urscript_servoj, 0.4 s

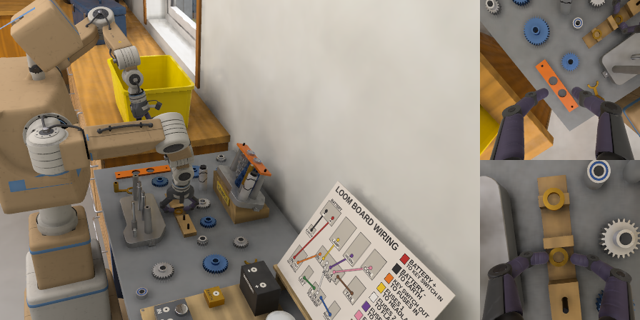R joints 94 0 -140 82 -22 8 -173, 404 -43 864, 4 30 -95, 99 -15 -1, 31, tips 0 -24 129, 0 23 129. L joints 119 36 -121 127 -59 1 -127, 356 221 1035, 16 -11 -98, -56 -83 0, 38, tips 0 27 146, 0 -27 147. Torso joints 590. Base. Camera 51 -1301 1865, 36 78 -51, 92 -38 7
servoj([1.6402, -0.0072, -2.4459, 1.4309, -0.3901, 0.1454, -3.0261]) # right
rq_move(193) # right
set_thumb([0.000, -0.024, 0.129]) # right
set_index([0.000, 0.023, 0.129]) # right
servoj([2.0760, 0.6319, -2.1061, 2.2176, -1.0358, 0.0224, -2.2109]) # left
rq_move(179) # left
set_thumb([0.000, 0.027, 0.146]) # left
set_index([0.000, -0.027, 0.147]) # left
set_torso([0.590])
set_base([0.000, 0.000, 0.0000])

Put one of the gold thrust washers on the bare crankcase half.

servoj([1.6372, -0.0098, -2.4481, 1.4207, -0.3888, 0.1590, -3.0253]) # right
rq_move(185) # right
set_thumb([0.000, -0.026, 0.130]) # right
set_index([0.000, 0.026, 0.130]) # right
rq_move(178) # left
set_thumb([0.000, 0.028, 0.146]) # left
set_base([0.000, 0.000, 0.0001])
